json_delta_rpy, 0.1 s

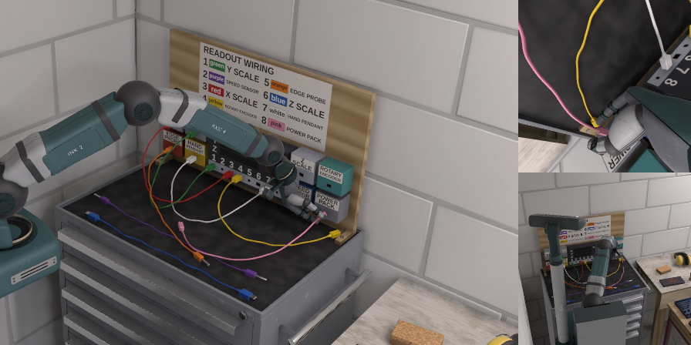R 724 -350 68, 36 -77 -52, 38 63 -68, 17, tips 15 15 124, 21 54 125, 5 40 64. Base. Camera -689 -1315 1118, 68 56 -48, 66 -75 6

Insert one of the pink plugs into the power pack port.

{"arm": {"position": {"x": -0.8, "y": -0.1, "z": 0.5}, "rotation": {"roll": -0.8, "pitch": -1.0, "yaw": 0.0}}}
